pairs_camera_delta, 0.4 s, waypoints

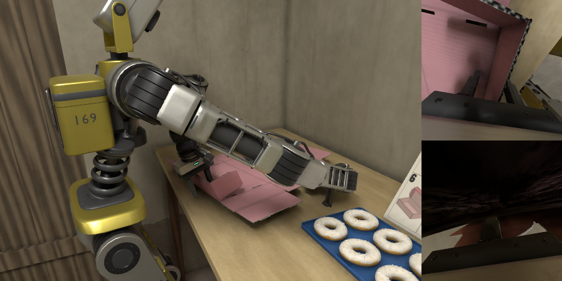R 321 121 1016, -22 6 97, -96 13 -23, 0. L -25 155 944, 28 87 41, -83 44 -36, 50. Base. Camera 477, -5 -95 -32

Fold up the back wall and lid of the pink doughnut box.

R: position x=+0 y=+0 z=+0 | L: position x=-3 y=-10 z=-5 rotation rx=-0.2 ry=-1.5 rz=-1.6 | base forward=+0 left=+0 turn_left=+0.0
